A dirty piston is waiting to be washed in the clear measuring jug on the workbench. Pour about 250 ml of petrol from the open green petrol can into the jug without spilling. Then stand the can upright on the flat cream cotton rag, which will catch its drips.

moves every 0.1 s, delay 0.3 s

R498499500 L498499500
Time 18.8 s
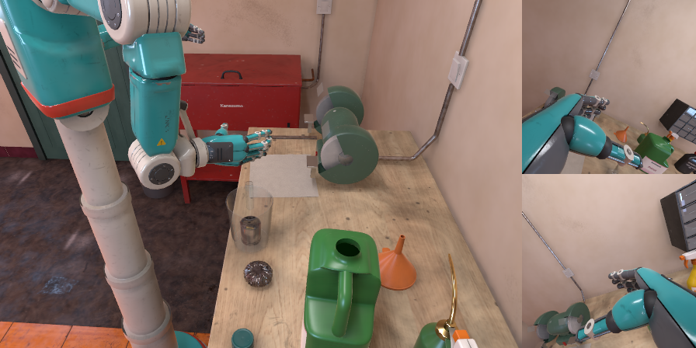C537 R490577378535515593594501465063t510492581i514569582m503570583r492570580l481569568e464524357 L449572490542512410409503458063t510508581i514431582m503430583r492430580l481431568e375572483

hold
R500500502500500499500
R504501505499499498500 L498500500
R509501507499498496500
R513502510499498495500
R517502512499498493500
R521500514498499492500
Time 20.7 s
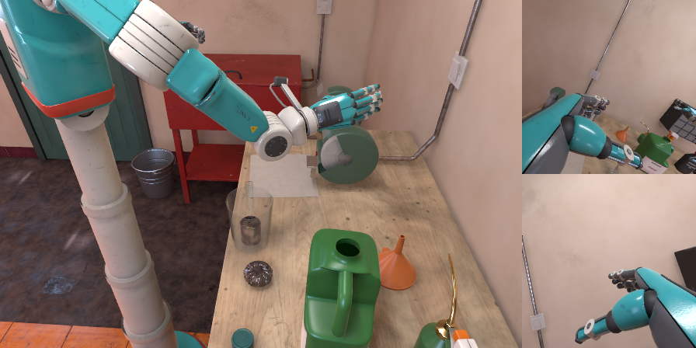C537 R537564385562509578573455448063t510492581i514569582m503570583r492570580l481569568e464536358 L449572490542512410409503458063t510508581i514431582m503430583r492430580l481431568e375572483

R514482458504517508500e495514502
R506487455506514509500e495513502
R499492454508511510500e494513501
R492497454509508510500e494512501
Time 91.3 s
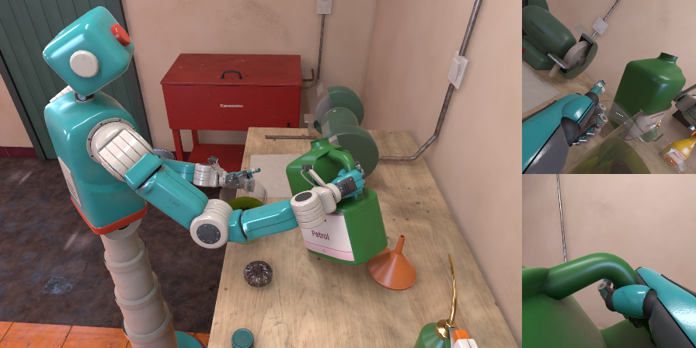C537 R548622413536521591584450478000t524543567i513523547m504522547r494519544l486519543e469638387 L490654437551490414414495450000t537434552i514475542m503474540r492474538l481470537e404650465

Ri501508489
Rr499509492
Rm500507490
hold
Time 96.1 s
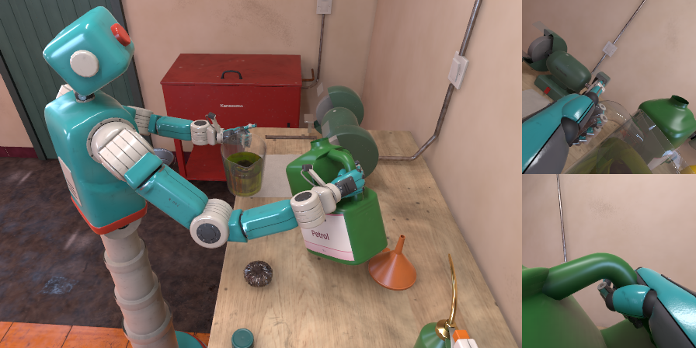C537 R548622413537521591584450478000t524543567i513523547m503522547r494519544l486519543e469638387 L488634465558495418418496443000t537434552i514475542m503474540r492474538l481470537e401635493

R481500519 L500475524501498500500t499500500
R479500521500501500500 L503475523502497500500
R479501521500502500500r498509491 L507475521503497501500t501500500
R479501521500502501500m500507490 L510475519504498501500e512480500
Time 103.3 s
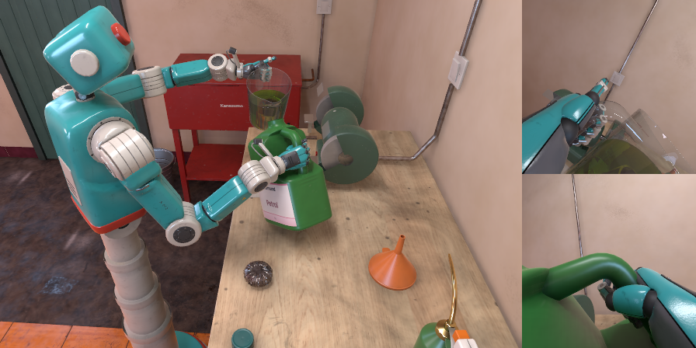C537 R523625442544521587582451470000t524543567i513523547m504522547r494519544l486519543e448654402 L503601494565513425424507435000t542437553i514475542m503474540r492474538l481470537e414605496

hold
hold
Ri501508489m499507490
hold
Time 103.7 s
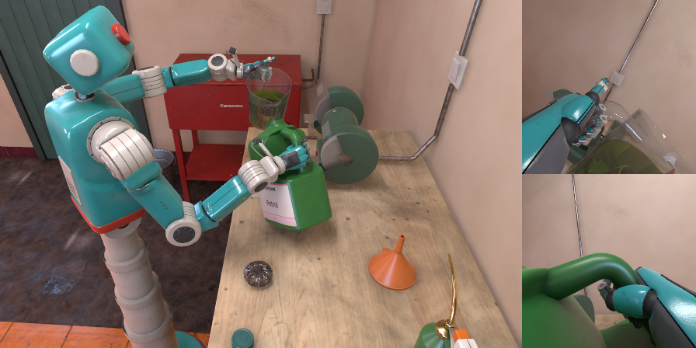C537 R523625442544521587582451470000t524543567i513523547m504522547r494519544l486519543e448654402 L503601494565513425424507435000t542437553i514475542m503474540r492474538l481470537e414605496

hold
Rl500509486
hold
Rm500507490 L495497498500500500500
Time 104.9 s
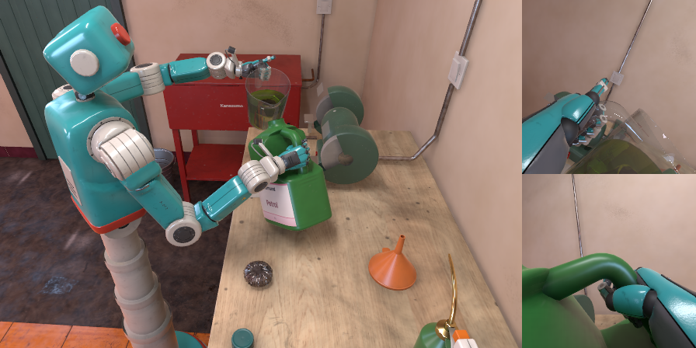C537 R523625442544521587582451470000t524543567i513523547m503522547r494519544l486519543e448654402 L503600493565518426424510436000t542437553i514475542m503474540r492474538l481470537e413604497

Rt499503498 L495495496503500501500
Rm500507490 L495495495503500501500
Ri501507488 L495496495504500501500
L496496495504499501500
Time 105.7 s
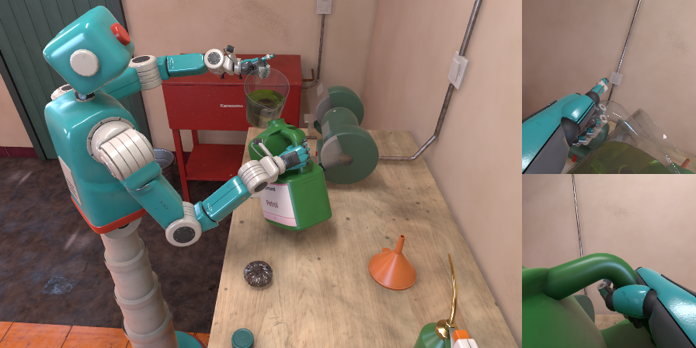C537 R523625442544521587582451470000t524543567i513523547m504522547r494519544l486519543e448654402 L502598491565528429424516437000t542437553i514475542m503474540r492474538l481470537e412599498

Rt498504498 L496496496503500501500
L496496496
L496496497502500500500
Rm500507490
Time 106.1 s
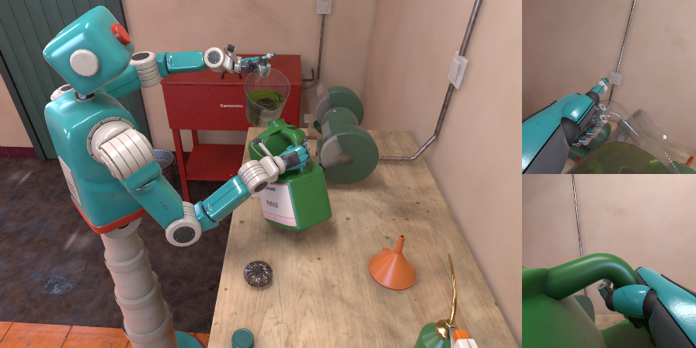C537 R523625442544521587582451470000t524543567i513523547m503522547r494520544l486519543e448654402 L502598490564532431424519438000t542437553i514475542m503474540r492474538l481470537e412597498

hold
Rr500508491
hold
hold
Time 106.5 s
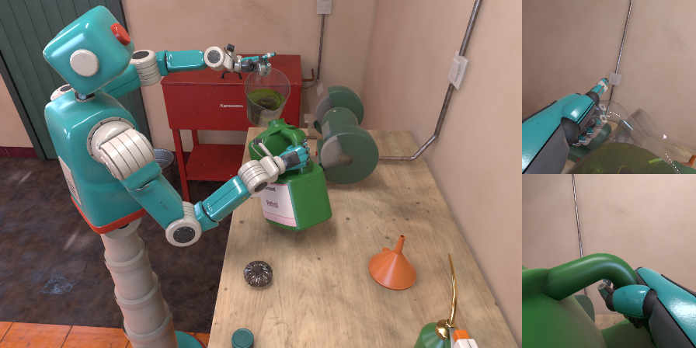C537 R523625442544521587582451470000t524543567i513523547m503522547r493520545l486519543e448654402 L502597489564534431424520439000t542437553i514475542m503474540r492474538l481470537e412596498

hold
Rm501507490
Rl500509486
hold
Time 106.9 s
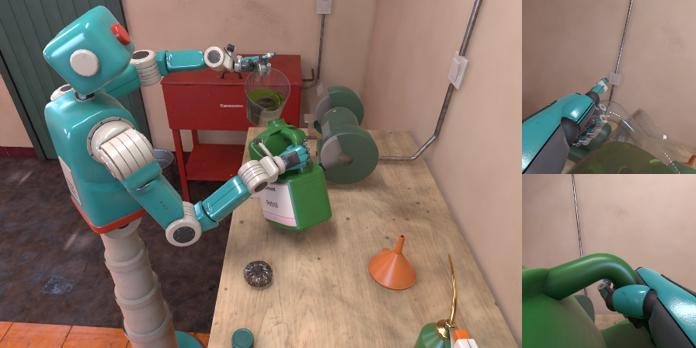C537 R523625442544521587582451470000t524543567i513523547m503522547r494520544l486519543e448654402 L502597489564534431424520439000t542437553i514475542m503474540r492474538l481470537e412596498

Rt499504498
Rm500507490
hold
Rr499508491
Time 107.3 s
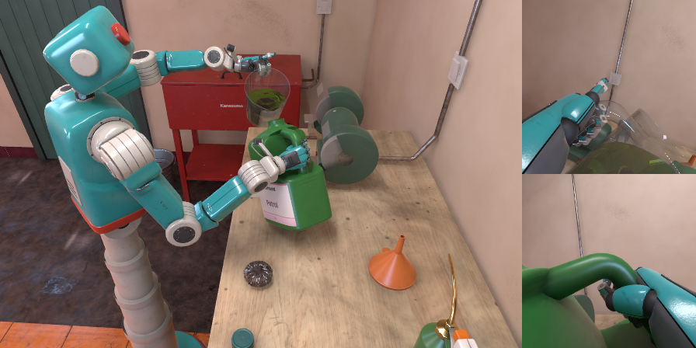C537 R523625442544521587582451470000t524543567i513523547m504522547r494520544l486519543e448654402 L502597489564534431424520439000t542437553i514475542m503474540r492474538l481470537e412596498

hold
hold
hold
hold
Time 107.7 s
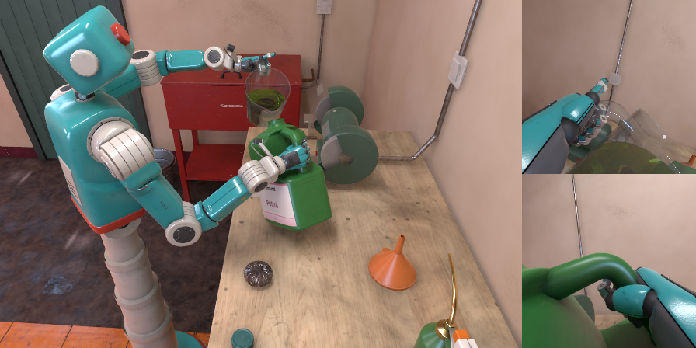C537 R523625442544521587582451470000t524543568i513523547m504522547r494519544l486519543e448654402 L502597489564534431424520439000t542437553i514475542m503474540r492474538l481470537e412596498

Rm499507490l499508486
hold
hold
Rr500508490
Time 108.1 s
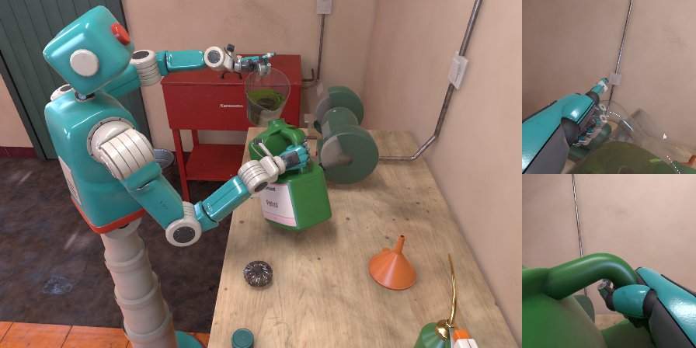C537 R523625442544521587582451470000t524543568i513523547m504522547r494519544l486519543e448654402 L502597489564534431424520439000t542437553i514475542m503474540r492474538l481470537e412596498

Rm500507490
hold
hold
Rt498504497r499509491
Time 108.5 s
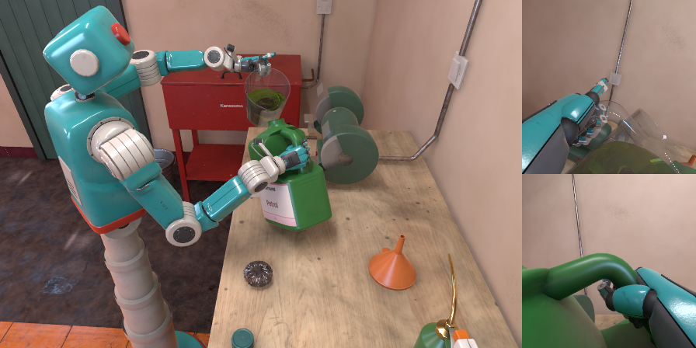C537 R523625442544521587582451470000t524543568i513523547m503522547r494519544l486519543e448654402 L502597489564534431424520439000t542437553i514475542m503474540r492474538l481470537e412596498

hold
hold
hold
Rm501507490
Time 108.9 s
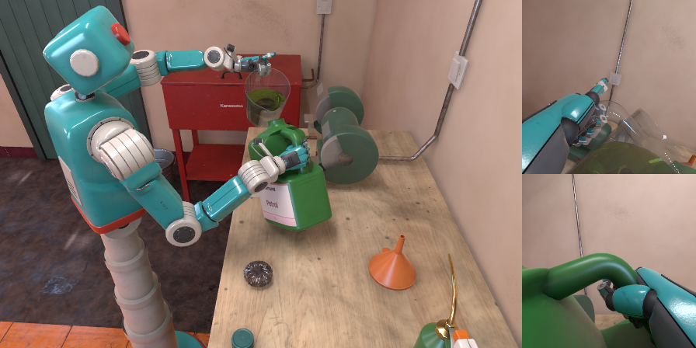C537 R523625442544521587582451470000t524543567i513523547m503522547r494519544l486519543e448654402 L502597489564534431424520439000t542437553i514475542m503474540r492474538l481470537e412596498

Ri501507487
hold
hold
Rm500507490
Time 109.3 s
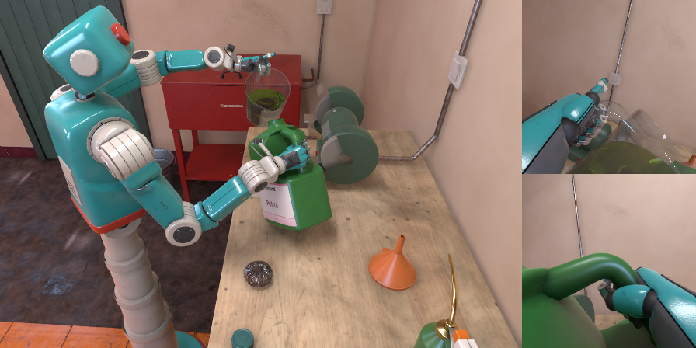C537 R523625442544521587582451470000t524543567i513523547m504522547r494519544l486519543e448654402 L502597489564534431424520439000t542437553i514475542m503474540r492474538l481470537e412596498

hold
hold
L496498498500501501500
Rl500509486 L497498497
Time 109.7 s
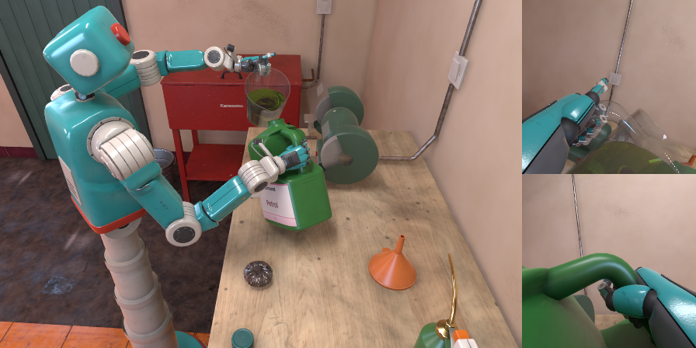C537 R523625442544521587582451470000t524543567i513523547m504522547r494519544l486519543e448654402 L502597489564534431424520439000t542437553i514475542m503474540r492474538l481470537e412596498

Rt499503498 L498498497501501501500
L498497498501501502500
Rm499507490 L497497498501501502500
L497497498
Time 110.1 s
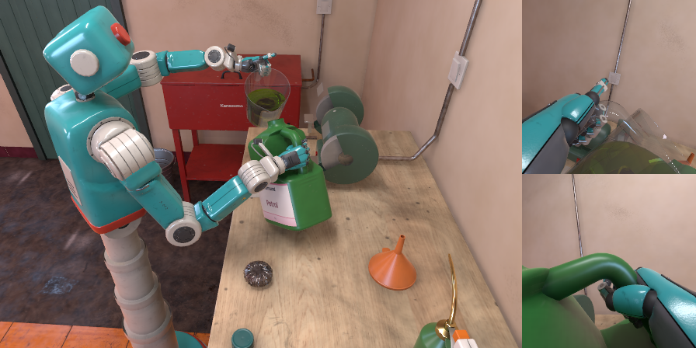C537 R523625442544521587582451470000t524543567i513523547m504522547r494519544l486519543e448654402 L503597489563535431423520440000t542437553i514475541m503474540r492474538l481470537e413596497

L497498498501501501500
Rr499509492 L497498498501501501500
Rm500507490 L497498497501501502500
Rt499504498i502507488 L497498497501501502500
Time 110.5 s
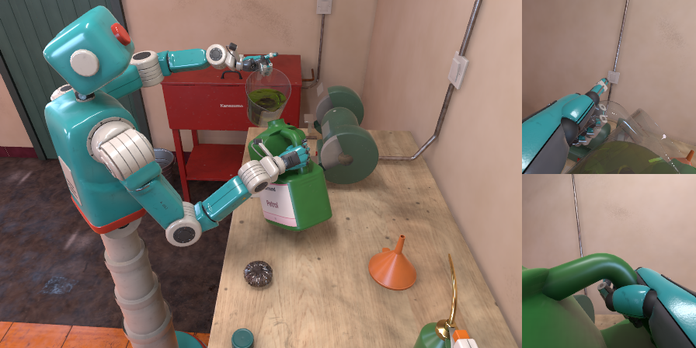C537 R523625442544521587582450471000t524543567i513523547m503522547r494519544l486519543e448654402 L504597488562537430422519441000t542437552i514475541m503474540r492474538l481471537e414596496

L498498497501501501500
L498498497501501501500
Rl499508486 L497498497501501501500
L497498497502501501500
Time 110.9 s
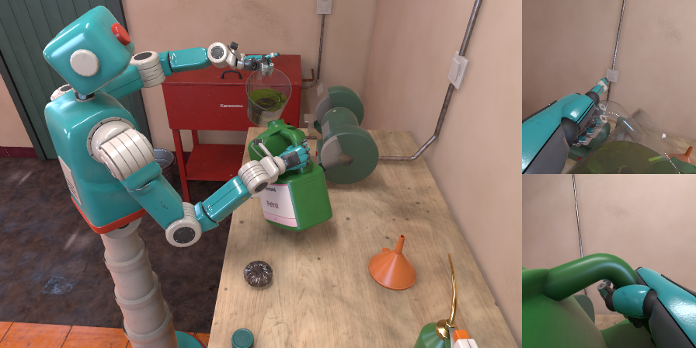C537 R523625442544521587582450471000t524543567i513523547m503522547r494520544l486519543e448654402 L504597488560539430420519443000t542436552i514475541m503474540r492474538l481471537e415596495

Rm501507490 L498498497
L498498497501500502500
Rr499508491 L497498497501501502500
L497499497
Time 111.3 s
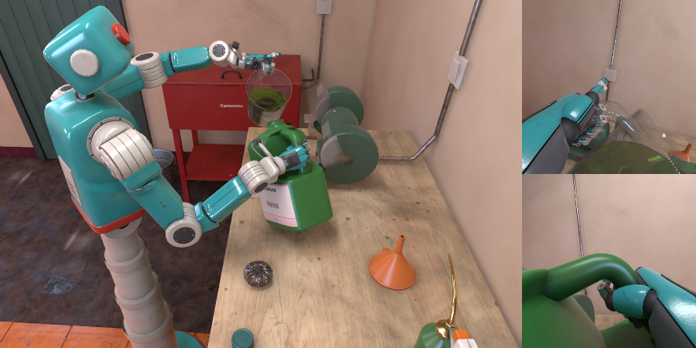C537 R523625442544521587582450471000t524543567i513523547m503522547r494520544l486519543e448654401 L505597488558541429419519444000t542436552i514475541m503474540r492474538l481471537e417596494

Ri501508488 L497499497501500501500
L497499497502500501500
hold
Rm500507490 L496499497
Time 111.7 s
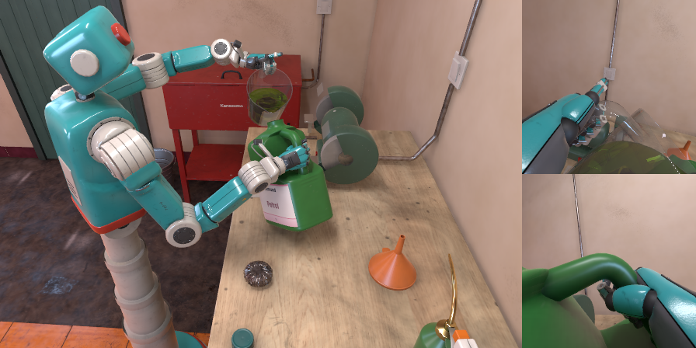C537 R523625442544521587582450471000t524543567i513523547m504522547r494519544l486519543e448654401 L506596487556543429418518446000t542436552i514475541m503474540r492474538l481471537e418595492

Rt498505497
hold
hold
hold
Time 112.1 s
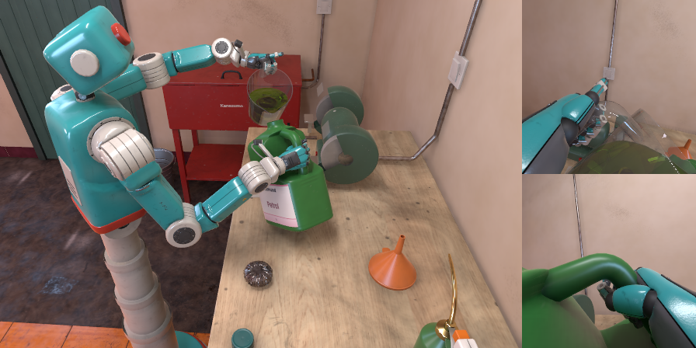C537 R523626442544521587582450471000t524543567i513523547m504522547r494519544l486519543e448654401 L506596487555544429418518446000t542436552i514475541m503474540r492474538l481471537e419595491

hold
hold
hold
Rl500509486
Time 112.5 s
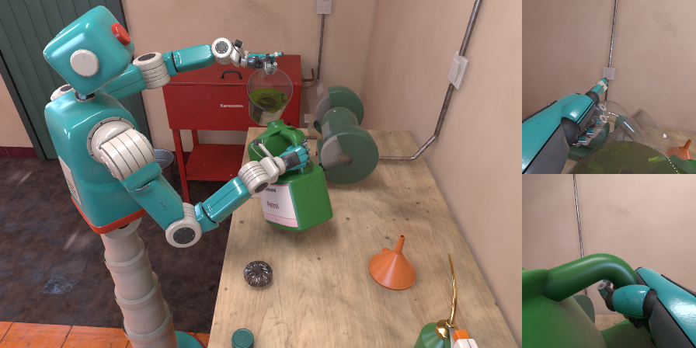C537 R523626442544521587582450471000t524543567i513523547m504522547r494519544l486519543e448654401 L506596487555544429418518446000t542436552i514475541m503474540r492474538l481471537e419595491

hold
Rm499507491
Ri501508489
hold
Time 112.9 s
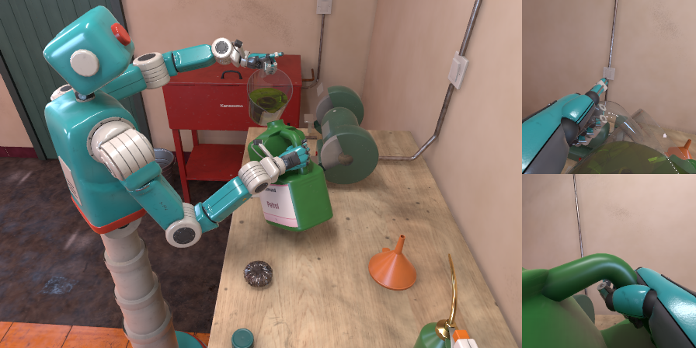C537 R523626442544521587582450471000t524543567i513523547m504522547r494519544l486519543e448654401 L506596487555544429418518446000t542436552i514475541m503474540r492474538l481471537e419595491

hold
hold
hold
Rm501507490
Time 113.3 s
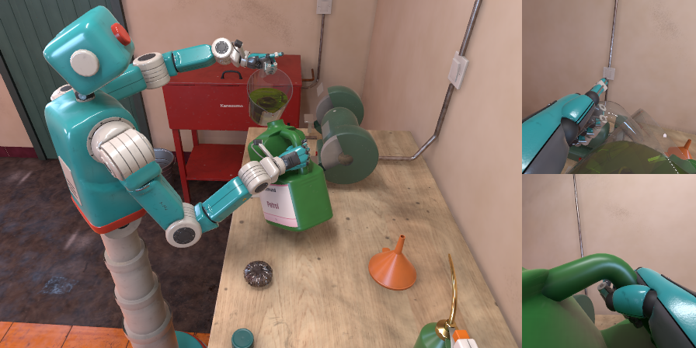C537 R523626442544521587582450471000t524543567i513523547m503522547r494519544l486519543e448654401 L506596487555544429418518446000t542436552i514475541m503475540r492474538l481471537e419595491

Rr500509491
Ri502507488
hold
hold
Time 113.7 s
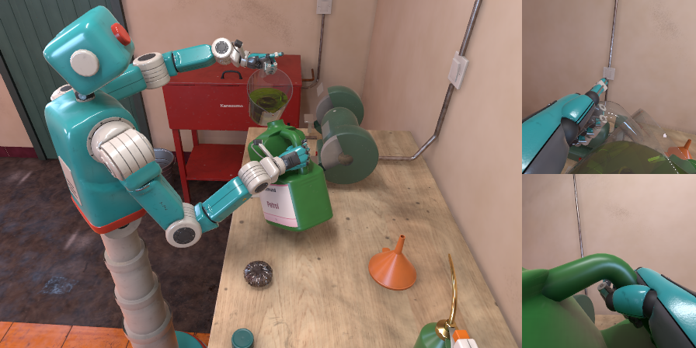C537 R523626442544521587582450471000t524543567i513523547m503522547r494519544l486519543e448654401 L506596487555544429418518446000t542436552i514475541m503475540r492474538l481471537e419595491

hold
hold
hold
hold
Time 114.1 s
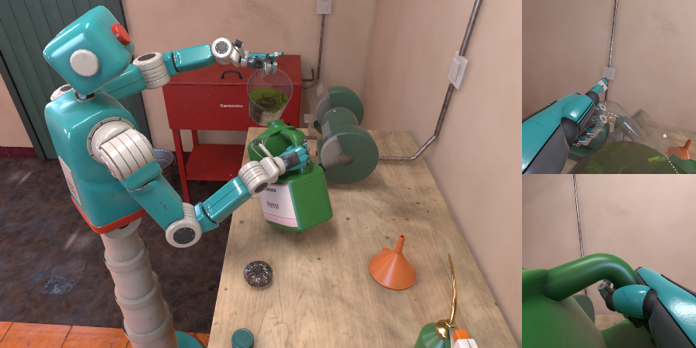C537 R523626442544521587582450471000t524543567i513523547m504522547r495519544l486519543e448654401 L506596487555544429418518446000t542436552i514475541m503475540r492474538l481471537e419595491

hold
Rl499508486
hold
hold
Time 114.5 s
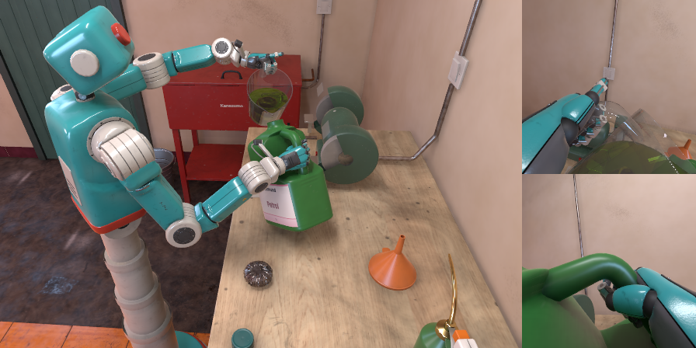C537 R523626442544521587582450471000t524543567i513523547m504522547r495519544l486519543e448654401 L506596487555544429418518446000t542436552i514475541m503475540r492474538l481471537e419595491

hold
Rr499509491
hold
hold
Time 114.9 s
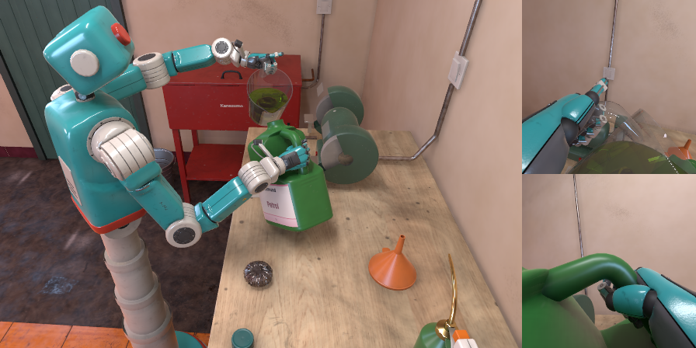C537 R523626442544521587582450471000t524543567i513523547m504522547r495519544l486519543e448654401 L506596487555544429418518446000t542436552i514475541m503475540r492474538l481471537e419595491

hold
L495499498500500500500
L495498498499500500500
L495497499
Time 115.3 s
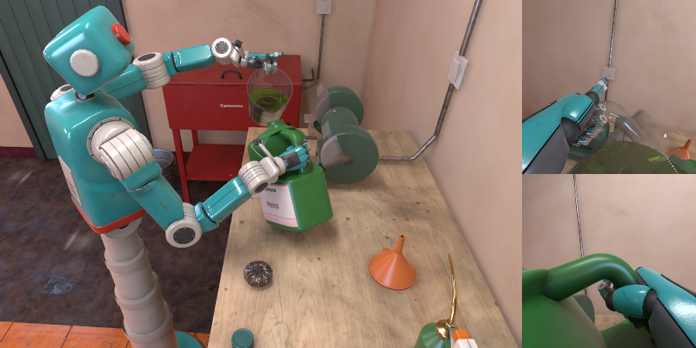C537 R523626442544521587582450471000t524543567i513523547m504522547r494519544l486519543e448654401 L506596487555544429418518446000t542436552i514475541m503475540r492474538l481471537e419595491

L495496499
hold
Rm499507490l500509485
hold
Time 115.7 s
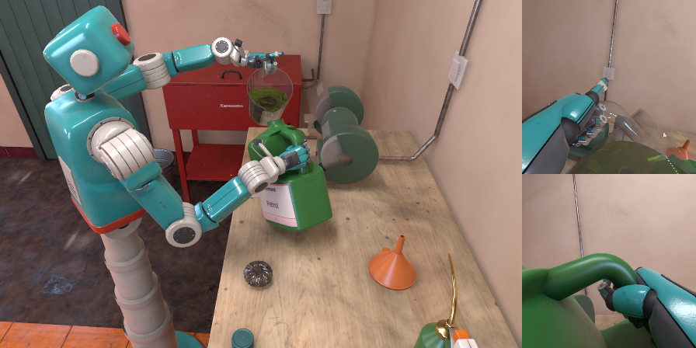C537 R523625442544521587582450471000t524543567i513523547m504522547r494519544l486519543e448654401 L506596487555543429417517446000t542436552i514475541m503475540r492474538l481471537e419595490

hold
hold
Rm500507490r499508491
hold
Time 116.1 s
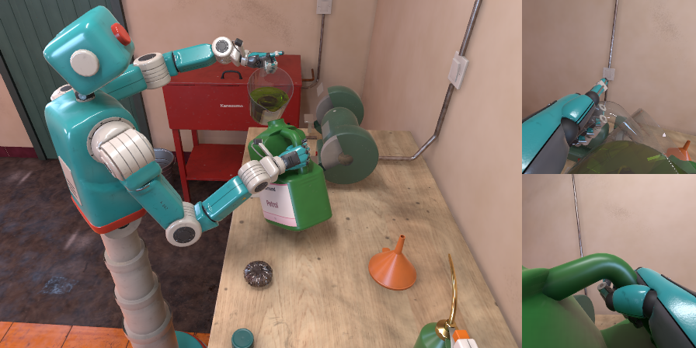C537 R523625442544521587582450471000t524543567i513523547m503522547r494519544l486519543e448654402 L506596487555543429417517446000t542436552i514475541m503475540r492474538l481471537e420595490

hold
hold
hold
Ri501508488m501507490
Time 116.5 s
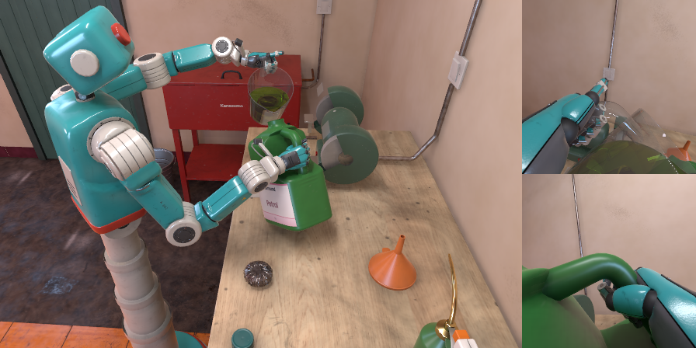C537 R523625442544521587582450471000t524543567i513523547m503522547r494519544l486519543e448654402 L506596487556543429418517446000t542436552i514475541m503475540r492474538l481471537e420595490

hold
hold
Rt499504498
hold
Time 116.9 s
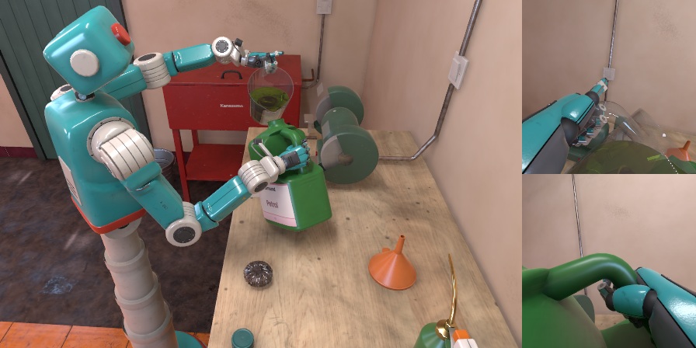C537 R523625442544521587582450471000t524543567i513523547m504522547r494519544l486519543e448654402 L506596487556543429418517446000t542436552i514475541m503475540r492474538l481471537e420595490

Rl499508486 Lm500498496
hold
Rm500507490
hold
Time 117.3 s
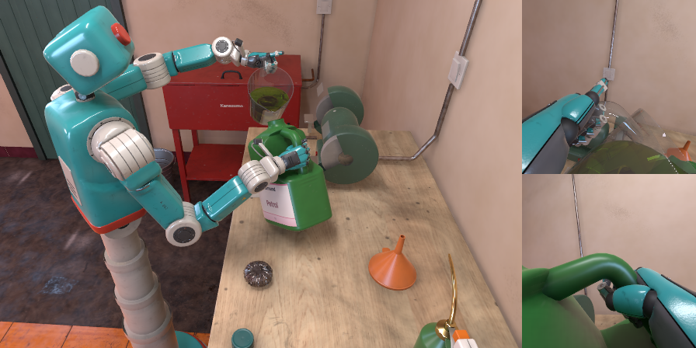C537 R523625442544521587582450471000t524543568i513523547m504522547r494519544l486519543e448654402 L506596487556543429418517446000t542436552i514475541m503475540r492474538l481471537e420595490

hold
hold
hold
hold
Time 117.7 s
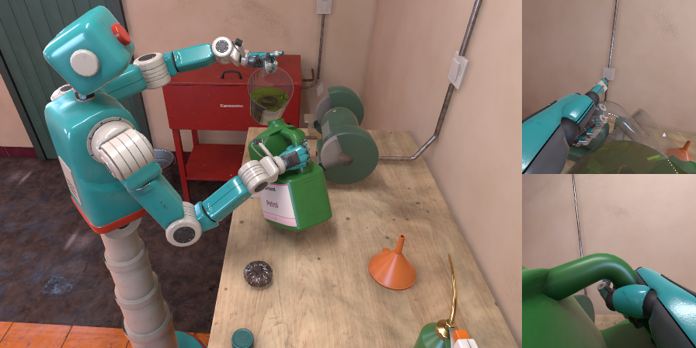C537 R523625442544521587582450471000t524543568i513523547m504522547r494519544l486519543e448654402 L506596487556543429418517446000t542436552i514475541m503475540r492474538l481471537e420595490

Rt498504497
Rm499507490
hold
hold
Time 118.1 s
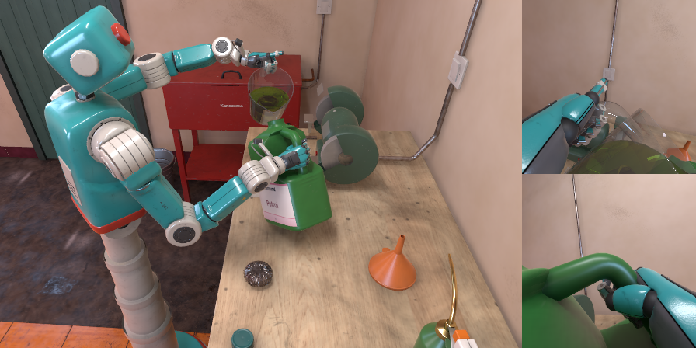C537 R523625442544521587582450471000t524543568i513523547m504522547r494519544l486519543e448654402 L506596487556543429418517446000t542436552i514475541m503475540r492474538l481471537e420595490

Rl500509485
Rm500507490
hold
hold
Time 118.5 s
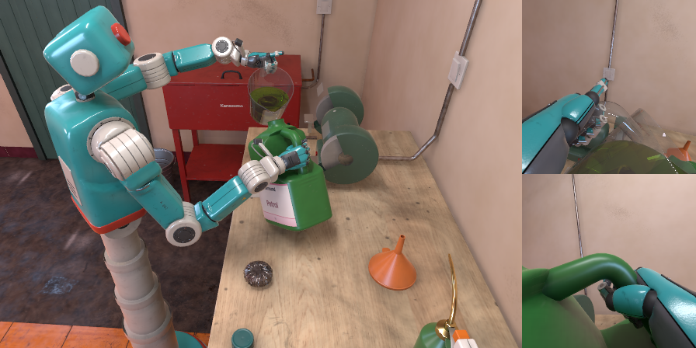C537 R523625442544521587582450471000t524543567i513523547m503522547r494519544l486519543e448654402 L506596487556543429418517446000t542436552i514475541m503475540r492474538l481471537e420595490

hold
hold
Rm501507490
hold
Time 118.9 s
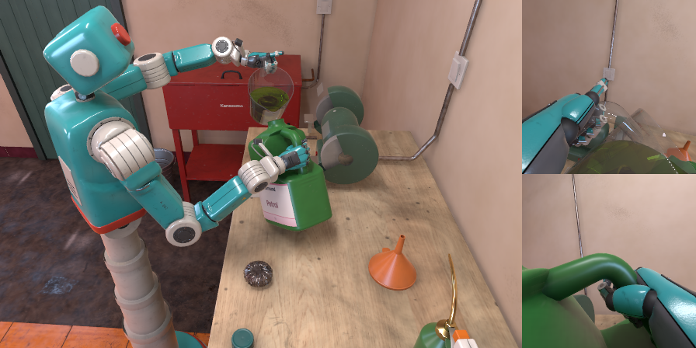C537 R523625442544521587582450471000t524543567i513523547m503522547r494519544l486519543e448654402 L506596487556543429418517446000t542436552i514475541m503475540r492474538l481471537e420595490

hold
L494498497
hold
hold
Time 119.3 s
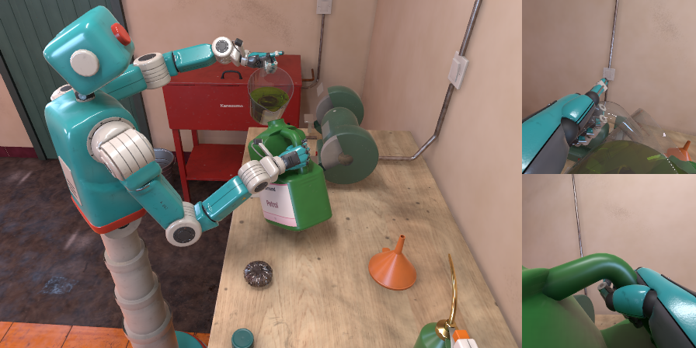C537 R523625442544521587582450471000t524543567i513523547m504522547r494519544l486519543e448654402 L506596487556543429418517446000t542436552i514475541m503475540r492474538l481471537e420595490

Ri502507488 L495498498
Rt499503498m500507490
Rl499508486 L494497498501500500500
hold
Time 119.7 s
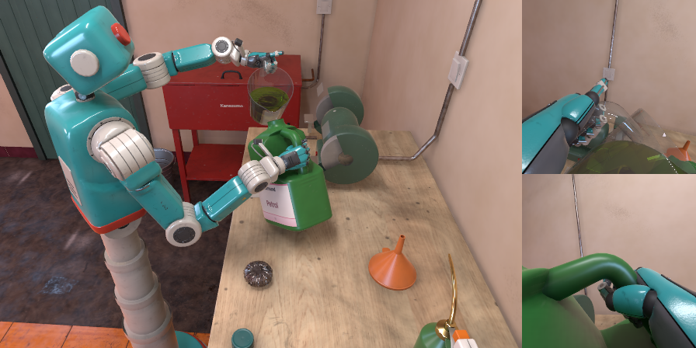C537 R523625442544521587582450471000t524543567i513523547m504522547r494519544l486519543e448654402 L506595487556543429418517446000t542436552i514475541m503475540r492474538l481471537e419595490

hold
Rr499509491 L494498498501500501500
hold
L495497498
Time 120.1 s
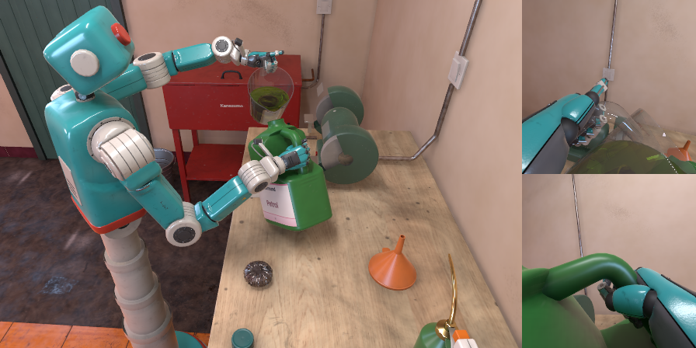C537 R523625442544521587582450471000t524543567i513523547m504522547r494519544l486519543e448654402 L506595487555544429417518446000t542436552i514475541m503475540r492474538l481471537e420594490

hold
Rm499507490 L494498498501499500500
L493498498
Ri501508488 L493498498501500501500
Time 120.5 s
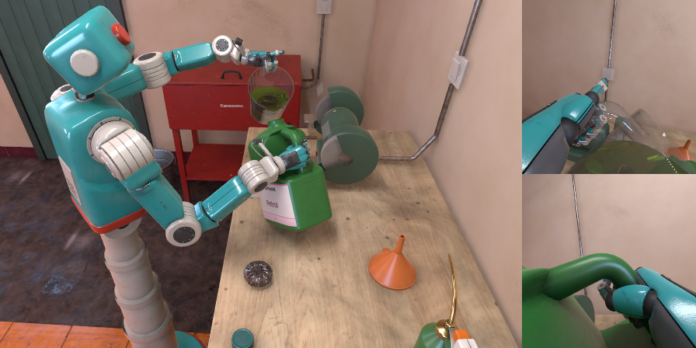C537 R523625442544521587582450471000t524543567i513523547m504522547r494519544l486519543e448654402 L507595487555545430417518447000t542436552i514475541m503475540r492474538l481471537e420594489

Rl500509486 L494497498
Rm500507490
Rt498504498
L494498498501500500500
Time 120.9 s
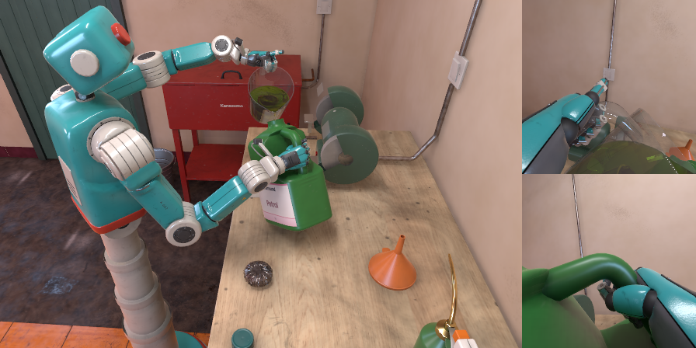C537 R523625442544521587582450471000t524543567i513523547m503522547r494519544l486519543e448654402 L506595487555546430418518447000t542436552i514475541m503475540r492474538l481471537e419594490

hold
hold
Rm501507490 L494498498
Rr500509491 L494497498501500501500
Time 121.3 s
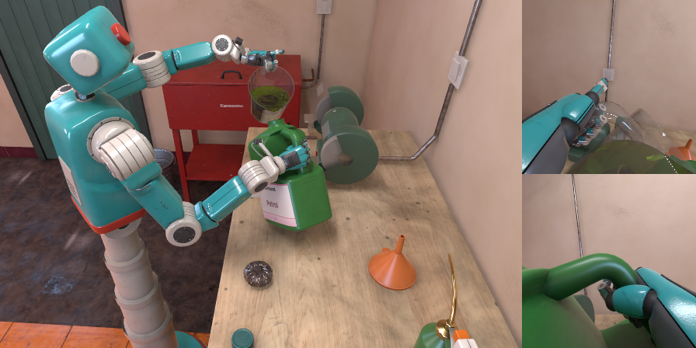C537 R523625442544521587582451470000t524543567i513523547m503522547r494519544l486519543e448654402 L506594486555546431417519447000t542436552i514475541m503475540r492474538l481471537e420593489

hold
hold
hold
hold
